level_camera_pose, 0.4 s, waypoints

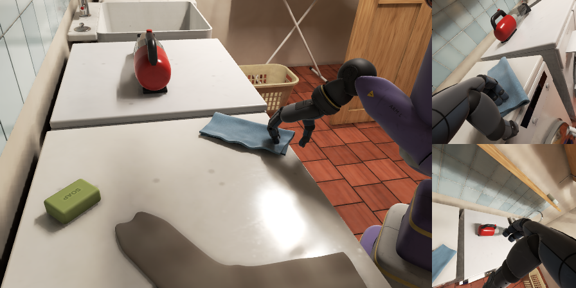R 157 -26 813, 0 100 0, -85 0 53, 83, tips 17 -11 104, 26 92 107, 7 92 107. L 185 434 675, -2 100 2, 97 3 -25, 42, tips 17 -11 105, 26 -69 106, 7 -69 106. Camera 452, 2 56 83, 100 -4 0
R539493453500600500415500553083t500500500i500500500m500500500 L546608419498600502597503475042t500500500i500500500m500500500

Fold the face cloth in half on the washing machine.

R539493453500600500415500552083 L548609423492600502599509487042
